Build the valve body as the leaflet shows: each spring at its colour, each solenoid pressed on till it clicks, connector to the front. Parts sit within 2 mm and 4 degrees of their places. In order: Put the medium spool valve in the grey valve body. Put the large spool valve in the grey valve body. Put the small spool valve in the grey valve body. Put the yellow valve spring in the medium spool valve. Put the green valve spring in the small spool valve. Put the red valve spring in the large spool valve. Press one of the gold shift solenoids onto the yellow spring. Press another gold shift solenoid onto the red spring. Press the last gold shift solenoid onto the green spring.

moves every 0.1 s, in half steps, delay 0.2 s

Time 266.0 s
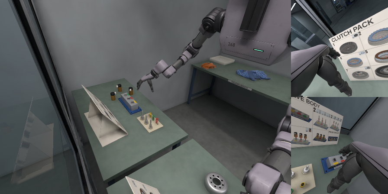C533 R500640490496600498404497528096t515488623i526605624m505606625r484606622l460602603e590579534 L563640260498600500557501582096t515512623i526395624m505394625r484394622l460398603e635596338

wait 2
Rr501490501l500498501
Rr504458494l505476507
Rr505436467l511447495
Rr504447447l512439467
Rr501476456l508460453
Rr500496477l502488464
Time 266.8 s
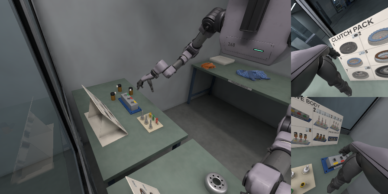C533 R500640490496600498404497528096t515488623i526605624m505606625r488551605l469563607e590579534 L563640260498600500557501582096t515512623i526395624m505394625r484394622l460398603e635596338

Rr500499493l499501484
Rr500500495l500501494
R496498493500498500500t500503501i500497501m500496500 L497496507499502504500
R492492479500494500500t500507501i499493501m500493500 L493492518494506509500
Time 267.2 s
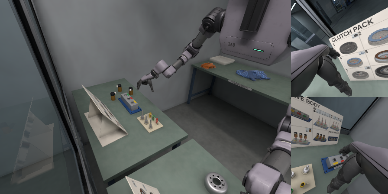C533 R500640490496600498404497528096t515488623i526605624m505606625r489539569l473538562e590579534 L563640260498600500557501582096t515512623i526395624m505394625r484394622l460398603e635596338

R485488458500488500500t500510501i499490501m500490500r500500499 L491486535489510517500
R478488441500484502500t500511501i499489500m500489500 L488478551486512523500
R473488428500480502500t500511500i499490500m500489500 L491468563483514528500
R471486420500478500500t500511500i499490500m500489500 L494462569484516530500
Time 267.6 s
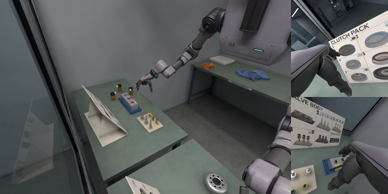C533 R498638484496600498402497522086t515496624i525596626m505598625r489540566l473538560e590586526 L561638265489599495560511579096t515512623i526395624m505394625r484394622l460398603e641600344

R468484417500478500500t500511500i499490500m500489500 L499454576487516533500
R468484415500478502500t500511500i499490500m500489500 L508446578487514533500
R468484417500476502500t500511500i499490500m500489500 L517440582487512533500
R469484419498476502500t500510500i499489500m500489500 L525436583488512533500
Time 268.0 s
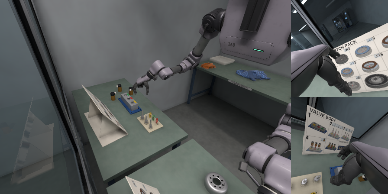C533 R490635465496600497400496504057t515511625i524582626m505582625r489540566l473538560e587598507 L560627282464592485563536569096t515512623i526395624m505394625r484394622l460398603e655605357

R469484421498478502500t500508500i500495500m500495500 L529436580490512533500
R470486416500478502500t500502500i500495500m500496500 L535432579490512533500
R471488420500478500500t500503500 L537430572490510531500
R472488426498480500500t500504499i500495499m500496499r500500499l500500499 L543428571492508530500
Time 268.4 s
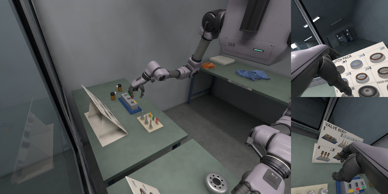C533 R484632450495600496401495489038t515520625i523573626m505573625r489540566l473538560e581604488 L565614297445581481558554561096t515512623i526395624m505394625r484394622l460398603e670605370

R475488440498484502500t500501500i500499500m500499500r500501500 L547426568494506530500
R482492451500486502500t500501500i500501500r500501500 L550424563494506528500
R488494464500490500500t500499500i500502500r500500501 L544432552495504524500
R491498477500494500500 L534448538495502517500
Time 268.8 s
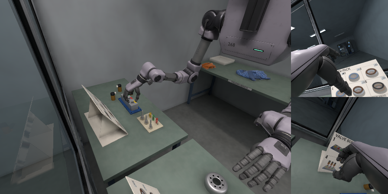C533 R478630435495600495403494476032t515523624i523570625m505571625r489540566l473538559e575605475 L574598311428566480548569555096t515512623i526395624m505394625r484394622l460398603e685601382

R494500489 L519468525496502511500
hold
L500498502
R500498500
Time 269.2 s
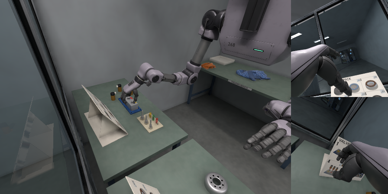C533 R477629431496600495404494472034t515522624i523571625m505571625r489540567l473538559e573604471 L580588318421558479541575552096t515512623i526395624m505394625r484394622l460398603e690598388

hold
L500500500
B499500500
B490497500
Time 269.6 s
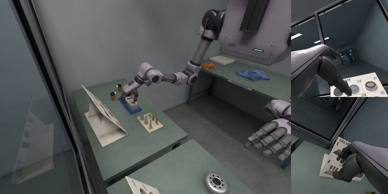C533 R476629431495600495404494472034t515522624i523571625m505571625r489540567l473538559e574604471 L580588318421557479541575552096t515512623i526395624m505394625r484394622l460398603e691597388

B476493500
R503502505500498500500 B461488500
B451485500
B447484500
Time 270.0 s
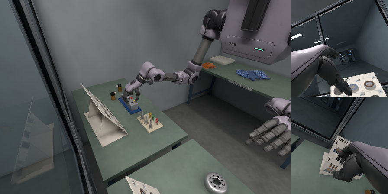C533 R484629440495600495404494471034t515522624i523571625m505571625r489540567l473538559e580604479 L588588327421558479541575551096t515512623i526395624m505394625r484394622l460398603e697597395

B449485500
B457487500
B471491500
B487496500
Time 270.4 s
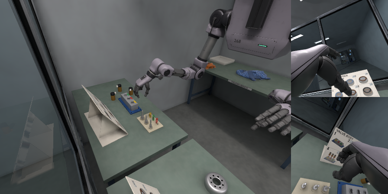C533 R498629455495600495404494471034t515522624i523571625m505571625r489540567l473538559e594604495 L601588342421558479541575552096t515512623i526395624m505394625r484394622l460398603e711597411

hold
hold
hold
hold
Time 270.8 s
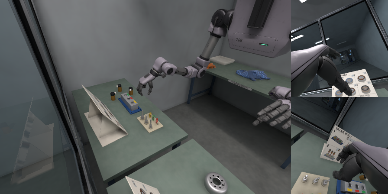C533 R499629457495600495404494471034t515522624i523571625m505571625r489540567l473538559e597604498 L603588344421557479541575551096t515512623i526395624m505394625r484394622l460398603e714597414

hold
hold
R500506500 L500506500
R500516500e500516500 L500516500e500516500
R500530500e500534500 L500530500e500534500
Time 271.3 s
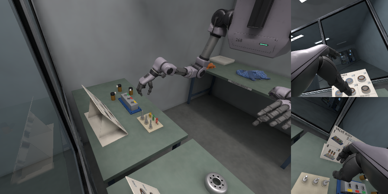C533 R499630457495600495404494471034t515522624i523571625m505571625r489540567l473538559e597604498 L603589344421558479541575551096t515512623i526395624m505394625r484394622l460398603e714597414

R500542500e500544500 L500542500e500544500
R500550500e502544500 L500550500e500542502
R500550500e502542502 L500550500e500540502
R500550500e502542502 L500548500e500542502
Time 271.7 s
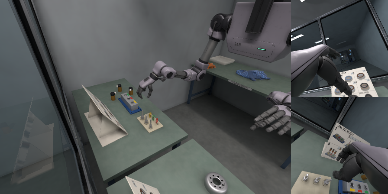C533 R499638457495600495404494471034t515522624i523571625m505571625r489540567l473538559e597612498 L603597344421558479541575551096t515512623i526395624m505394625r484394622l460398603e714605414

R500540500e500542500 L500540500e500542500
R500538500e500542500 L500540500e500542500
R500540500e500542500 L500540500e500542500
R500544500e500542500 L500542500e500542500
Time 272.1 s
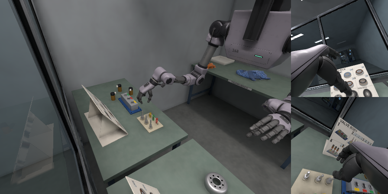C533 R499647457495600495404494471034t515522624i523571625m505571625r489540567l473538559e597621498 L603606344421558479541575552096t515512623i526395624m505394625r484394622l460398603e714614414

R500542500e500542500 L500542500e500542500
R500540500e500542500 L500542500e500542500
R500542500e500542500 L500542500e500542500
R500542500e500542500 L500542500e500542500
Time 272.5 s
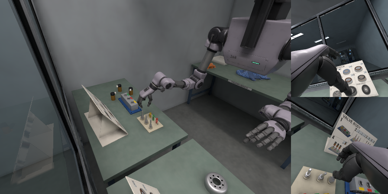C533 R499656457495600495404494471034t515522624i523571625m505571625r489540567l473538559e597630498 L603615344421557479541575551096t515512623i526395624m505394625r484394622l460398603e714623414

R500540500e500542500 L500540500e500542500
R500540500e500542500 L500540500e500542500
R500534500e498542500 L500534500e500542498
R500524500e496536501 L500524500e499538496
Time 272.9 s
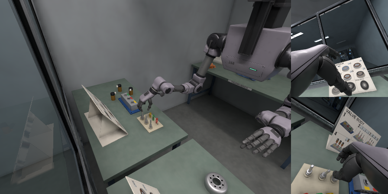C533 R499665457495600495404494471034t515522624i523571625m505571625r489540567l473538559e597639498 L603624344421558479541575552096t515512623i526395624m505394625r484394622l460398603e714632414

R500510500e498520500 L500510500e500520498
hold
hold
hold
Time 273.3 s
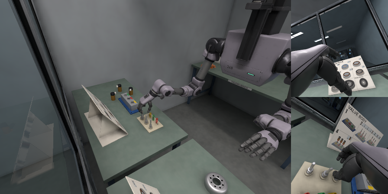C533 R500668457495600495404494471034t515522624i523571625m505571625r489540567l473538559e596644498 L603627344421557479541575551096t515512623i526395624m505394625r484394622l460398603e714637414

hold
R508512498t500501500i500499500m500499500
R513524495t500505500i500496500m500495500
R515532493
R512532491i500495500m500495500
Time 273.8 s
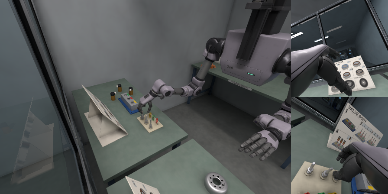C533 R500670457495600495404494471033t515522624i523571625m505571625r489540567l473538559e598644498 L603627344421557479541575552096t515512623i526395624m505394625r484394622l460398603e714637414

R507524492t500504500i500495500m500497500
R503518495t500502500i500499500r500500499
Rt501512497i500495499m500494498r500500497l500500499
Rt500501500i500499500m500499500r500500499l500500501
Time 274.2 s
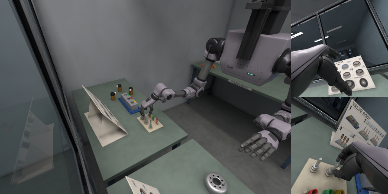C533 R502675455495600495404494471022t515528624i522565625m505565625r489540567l473538559e601645496 L603627344421558479541575552096t515512623i526395624m505394625r484394622l460398603e714637414

Rt500504499i500497499m500498499l500500501
Rt500509498i500494499m500495499r500500498l500500498
Rt500498501i500500501m500499501r500500501l500499500
R500498498t500499501i500498501m500497501l500500501
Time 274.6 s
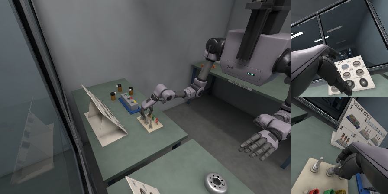C533 R503676455495600495404494471014t515533623i522562625m505562624r489540565l473538560e601645496 L603627344421557479541575552096t515512623i526395624m505394625r484394622l460398603e714637414

Rt499498502i500498501m500497501l500500502
R500498498i500495500m500495500
Rt500503501i499495500m500495500
Rt500504500i499494500m500495500
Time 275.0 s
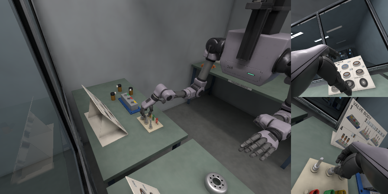C533 R502676455495600495404494471009t515534624i522559626m505558625r489540566l473537560e601645496 L603627344421557479541575552096t515512623i526395624m505394625r484394622l460398603e714637414

Rt500505500i499494500m500497500
Rt500504499i500498499m500498499
Rt501509497i500497498m500496498r500500499l500500498
Rt502514495i500496497m500494496r500500497
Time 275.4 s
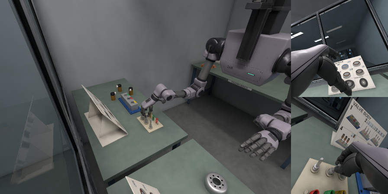C533 R502676455495600495404494471003t515536625i521554626m505554626r489540566l473537560e601644496 L603627344421557479541575552096t515512623i526395624m505394625r484394622l460398603e714637414

Rt501510496m500495497l500500497
Rr500500497
Rr500500497l500500498
R500496500l500500498
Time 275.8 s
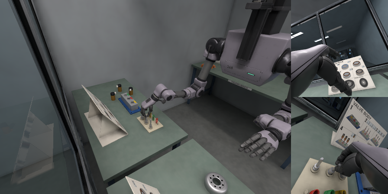C533 R503676455495600495404494471001t515538624i521554625m505554625r489540563l473537557e601645496 L603627344421558479541575552096t515512623i526395624m505394625r484394622l460398603e714637414

R498480500r500500497l500500498
R496464509
R489458537i500496499r500501497l500500498
R486460568
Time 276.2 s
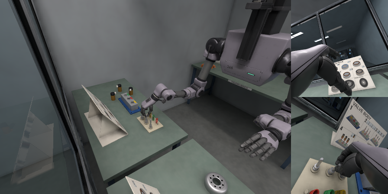C533 R502673455495600495404494471002t515538624i521554625m505554625r489540560l473537555e600644496 L603627344421558479541575552096t515512623i526395624m505394625r484394622l460398603e714637414

R482466592t501511496i500495498m500494497r500501498l500501498
R477474597t501512496i500494498m500493497r500501498l500501498
R469476594t501513496
R458472592r500501499l500501499
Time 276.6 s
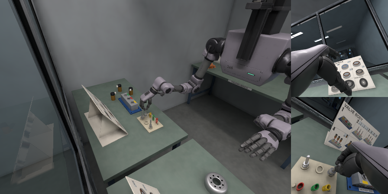C533 R499666470495600495404494471001t515538624i521554625m505554625r488541557l473538553e594640518 L603627345421558479541575552096t515512623i526395624m505394625r484394622l460398603e714637414

R445470589m500493496r500501499l500501499
R435470579
R426472568
R425474561
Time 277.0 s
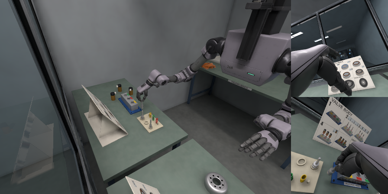C533 R490660489495600495405494471001t515539624i521554625m505554625r488543556l472539551e584626541 L603627345421557479541575552096t515512623i526395624m505394625r484394622l460398603e714637414

R435480550
R445484540500502502500
R466496523
R482508510
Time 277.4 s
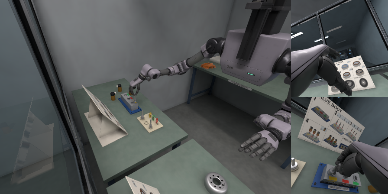C533 R474655502495600495404494471001t515539624i521554625m505554625r488543555l472539551e575617544 L603627345421557479541575552096t515512623i526395624m505394625r484394622l460398603e714637414

R493510504500500500500
hold
hold
hold
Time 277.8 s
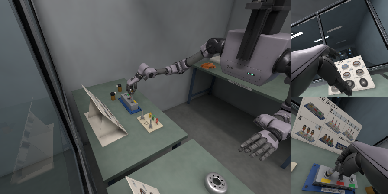C533 R472656503495600495404494472001t515539624i521554625m505554625r488543555l472539551e573618543 L603627344421558479541575552096t515512623i526395624m505394625r484394622l460398603e714637414

hold
R502504500500500502500t500512496l500501500
R502508500
R504512499498500502500
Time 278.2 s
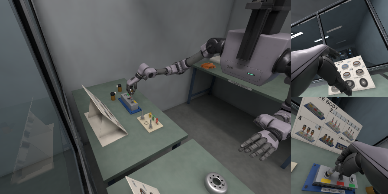C533 R472656503495600495404493472001t515539624i521554625m505554625r488543555l472540551e574618543 L603627344421557479541575552096t515512623i526395624m505394625r484394622l460398603e714637414

R504510499
R502510502498500502500
R500510502
R500512500
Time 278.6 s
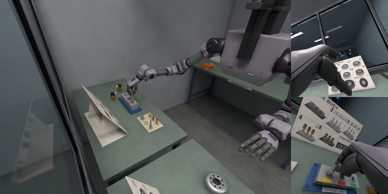C533 R473659503493600494404492472001t515539624i521554625m505554625r488543555l472540551e575619543 L603627344421558479541575552096t515512623i526395624m505394625r484394622l460398603e714637414

R500512500
R498510500
R498510500
R500510498
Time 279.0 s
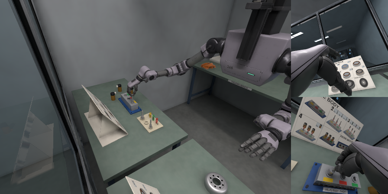C533 R472661503493600494404492472001t515539624i521554625m505554625r488543555l472540551e576620542 L603627344421558479541575552096t515512623i526395624m505394625r484394622l460398603e714637414

R500512498
R500512500
R500512500
R500510500
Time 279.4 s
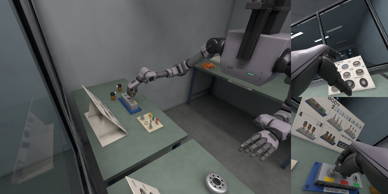C533 R472664503493600494405492472001t515539624i521554625m505554625r488543555l472540551e576621541 L603627344421558479541575552096t515512623i526395624m505394625r484394622l460398603e714637414

R500512500
R500512500
R500512500
R500510500
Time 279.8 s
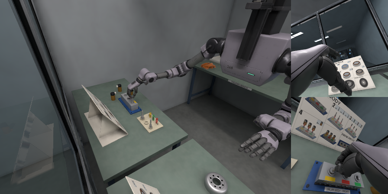C533 R472666503493600494404492472001t515539624i521554625m505554625r488543555l472540551e576622540 L603627344421558479541575552096t515512623i526395624m505394625r484394622l460398603e714637414

R500510500
R500510500
R500508500t499512496
hold
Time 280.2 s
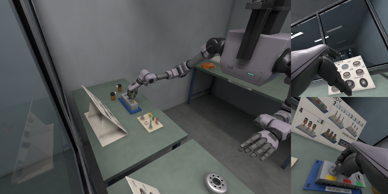C533 R472669503493600494405491472001t515539624i521554625m505554625r488543555l472540551e577623538 L603627344421558479541575552096t515512623i526395624m505394625r484394622l460398603e714637414

R500502500
hold
hold
R500502500500502500500t500506498i500497499m500496498
